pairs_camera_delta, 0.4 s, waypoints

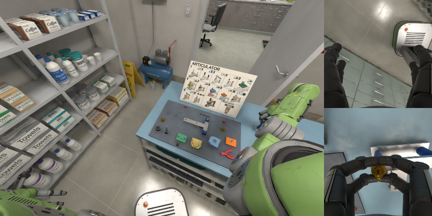R 631 91 725, 0 64 77, 88 37 -30, 0, tips 18 -3 128, 18 6 128, -18 5 131, -18 -3 131. L -485 382 477, 0 64 77, 98 -13 11, 126, tips 18 74 147, 18 -74 147, -18 -74 147, -18 74 147. Base. Head -10 50. Camera 698, 0 -64 -77

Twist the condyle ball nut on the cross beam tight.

R: position x=+0 y=+2 z=-2 rotation rx=-0.1 ry=+32.5 rz=+39.3 grip=+1 thumb thumb_x=+0 thumb_y=+15 thumb_z=-12 index index_x=+0 index_y=-22 index_z=-17 middle middle_x=+0 middle_y=-27 middle_z=-23 ring ring_x=+0 ring_y=+25 ring_z=-23 | L: position x=+0 y=+1 z=+0 rotation rx=+0.1 ry=+0.0 rz=+0.0 | base forward=+0 left=+0 turn_left=+0.0
